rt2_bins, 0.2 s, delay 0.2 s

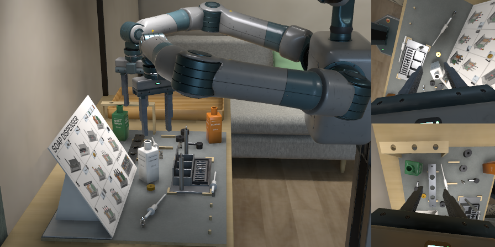R 711 -231 1022, -1 0 -100, -99 16 1, 63. L 598 83 1050, -1 1 -100, 87 49 -1, 66. Base. Camera 406 1586 1661, 6 -93 -37, -100 -7 -1

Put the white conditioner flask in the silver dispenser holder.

0 146 111 129 129 127 127 124 132 121 121 128 128 136 123 128 128 128
